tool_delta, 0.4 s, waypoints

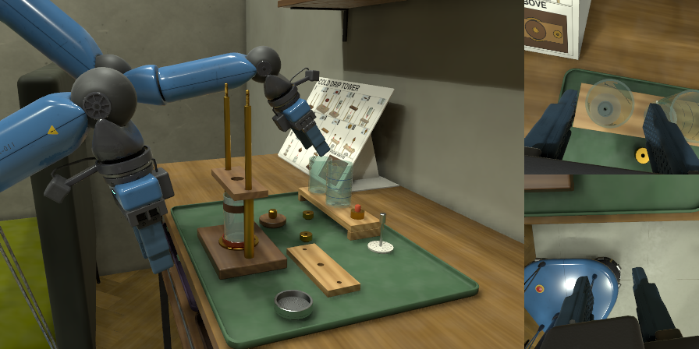R -148 284 561, 19 98 10, 48 0 -88, 40. L 122 227 995, 54 82 20, 34 1 -94, 65. Base. Camera 378, 0 29 96, 100 0 0

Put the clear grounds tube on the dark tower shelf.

R500500500 L485500549499500500500 B500500500
